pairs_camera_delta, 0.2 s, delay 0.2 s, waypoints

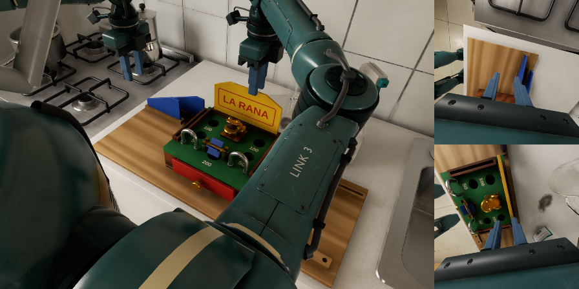R 91 -134 706, -1 73 69, 55 -57 61, 22. L -218 -189 809, -2 73 69, 55 -57 62, 31. Base. Camera 1515, 2 -72 -69

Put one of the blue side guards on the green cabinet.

R: position x=+44 y=+68 z=-74 rotation rx=+0.0 ry=-0.2 rz=+0.3 | L: position x=+44 y=+12 z=+73 rotation rx=+0.2 ry=-0.1 rz=-0.1 | base forward=-1 left=+0 turn_left=+0.0
